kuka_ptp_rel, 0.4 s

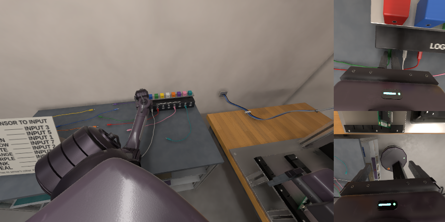R joints 147 46 -115 136 -74 39 -149, 324 -159 1118, 0 0 -100, -56 -83 0, 110. L joints 11 14 33 90 27 -90 -10, 451 574 861, 20 25 -95, 77 -63 0, 11. Torso joints 750. Base. Head 42 45. Camera 112 53 1464, 52 47 -71, 67 -74 0

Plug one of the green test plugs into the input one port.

R: PTP_REL {A1 -0.11, A2 -0.17, A3 -0.07, A4 -0.21, A5 0.04, A6 -0.05, A7 -0.08}
L: PTP_REL {A1 0.86, A2 0.41, A3 0.01, A4 -1.32, A5 -0.17, A6 0.35, A7 0.10}
L: GRIP(0.0)
